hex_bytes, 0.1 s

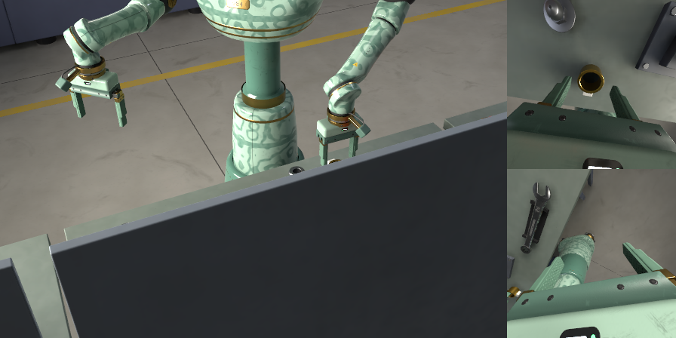R -404 837 1291, 0 100 0, -92 0 38, 110. L 188 1004 1315, 0 100 0, -93 0 -37, 72. Base. Camera 1927, -2 62 79, 100 4 0

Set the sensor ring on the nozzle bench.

8008008008008008000008468766F98008008005E8800800800
